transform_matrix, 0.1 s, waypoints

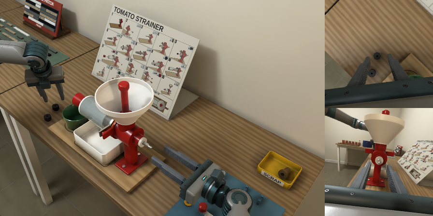R 586 -99 156, 0 100 0, 100 0 0, 46. L 586 467 75, 21 23 -95, 79 -62 3, 53. Base. Camera 93 -508 888, 58 49 -65, 65 -76 2
right matrix: 0.001 1.000 0.002 0.586 0.000 -0.002 1.000 -0.099 1.000 -0.001 0.000 0.156; gripper: 0.046
left matrix: 0.578 0.787 0.215 0.586 0.752 -0.616 0.234 0.467 0.317 0.026 -0.948 0.075; gripper: 0.053
base: 0.000 0.000 0.000

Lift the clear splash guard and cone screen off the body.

right matrix: 0.001 1.000 0.002 0.586 0.001 -0.002 1.000 -0.099 1.000 -0.001 -0.001 0.156
left matrix: 0.436 0.898 0.066 0.590 0.899 -0.430 -0.083 0.416 -0.047 0.095 -0.994 0.163; gripper: 0.068
